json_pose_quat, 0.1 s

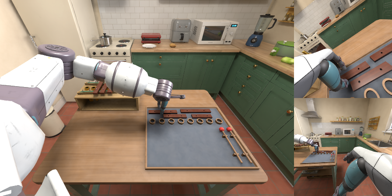R 401 -551 1152, -7 55 -83, 92 36 15, 119, tips 21 -13 152, 30 130 154, 6 130 155. L 703 351 842, 0 0 -100, -76 -65 0, 32, tips 21 -32 153, 34 -84 155, 9 -84 155. Base. Head 40 38. Camera 212 56 1369, 60 51 -61, 65 -76 0
{"right": {"position": [0.401, -0.551, 1.152], "rotation": [0.190, -0.523, -0.801, -0.220], "gripper": 0.119, "thumb": [0.021, -0.013, 0.152], "index": [0.030, 0.130, 0.154], "middle": [0.006, 0.130, 0.155]}, "left": {"position": [0.703, 0.351, 0.842], "rotation": [0.000, -0.909, 0.417, -0.001], "gripper": 0.032, "thumb": [0.021, -0.032, 0.153], "index": [0.034, -0.084, 0.155], "middle": [0.009, -0.084, 0.155]}, "base": [0.000, 0.000, 0.000], "head": [0.705, 0.662]}

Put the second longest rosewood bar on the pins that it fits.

{"left": {"position": [0.703, 0.352, 0.828]}}
